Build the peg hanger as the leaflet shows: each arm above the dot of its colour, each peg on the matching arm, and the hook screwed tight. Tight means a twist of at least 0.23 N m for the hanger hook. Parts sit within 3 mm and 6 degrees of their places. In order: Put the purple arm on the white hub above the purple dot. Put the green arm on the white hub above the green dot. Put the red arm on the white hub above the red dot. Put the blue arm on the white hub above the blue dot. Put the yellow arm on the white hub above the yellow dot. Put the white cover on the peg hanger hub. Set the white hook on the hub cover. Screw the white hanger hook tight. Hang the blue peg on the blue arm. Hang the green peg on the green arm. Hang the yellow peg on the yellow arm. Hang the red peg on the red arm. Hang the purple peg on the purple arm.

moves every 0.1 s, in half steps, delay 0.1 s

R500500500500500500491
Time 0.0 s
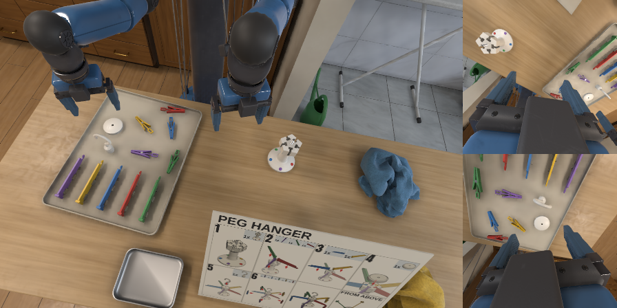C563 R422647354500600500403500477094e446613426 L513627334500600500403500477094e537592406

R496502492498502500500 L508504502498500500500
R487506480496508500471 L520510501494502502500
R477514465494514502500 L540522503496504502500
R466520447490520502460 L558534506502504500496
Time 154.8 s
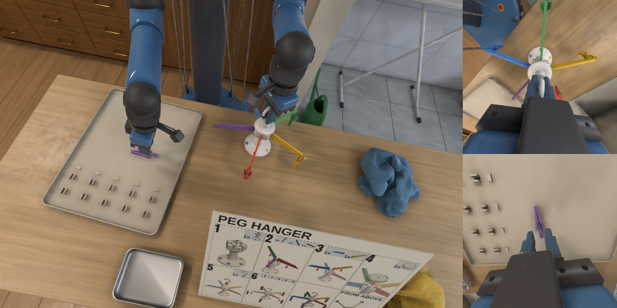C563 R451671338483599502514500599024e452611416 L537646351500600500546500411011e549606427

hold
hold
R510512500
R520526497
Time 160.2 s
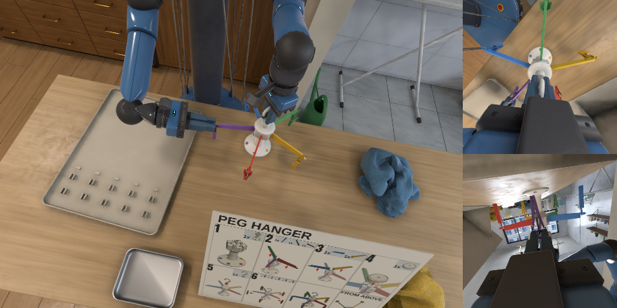C563 R501659352598517496504500600011e449613425 L537646351500600500546500411011e549606427

R512500500
R508506500
R504512502
hold
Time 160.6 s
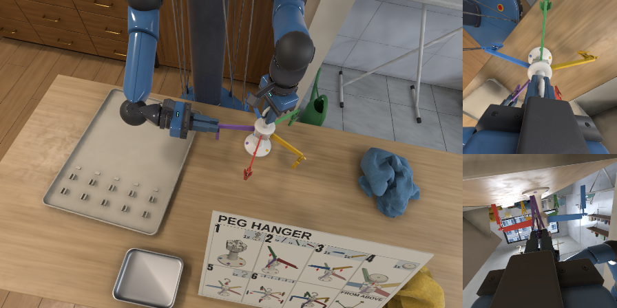C563 R503660352598517496504500600011e449613425 L537646351500600500546500411011e549606427

R500502500 L498498500500500500500
hold
hold
R500500502500500500515
hold
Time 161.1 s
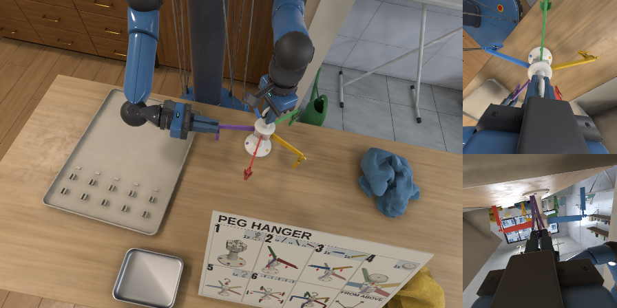C563 R503661352598517496504500600011e449613425 L537646351500600500546500411011e549606427

hold
R500498500
hold
hold
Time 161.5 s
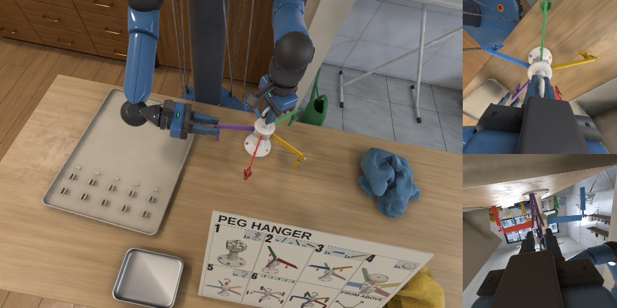C563 R503661352598517496504500600026e449613425 L537646351500600500546500411011e549606427

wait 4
L500496502500500500529
hold
L500498500
hold
hold
hold
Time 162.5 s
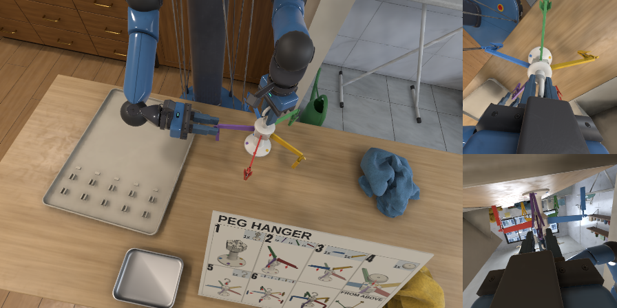C563 R503661352598517496504500600026e449613425 L537646351500600500546500411034e549606427

hold
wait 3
R498500500
R486500500
R472496501
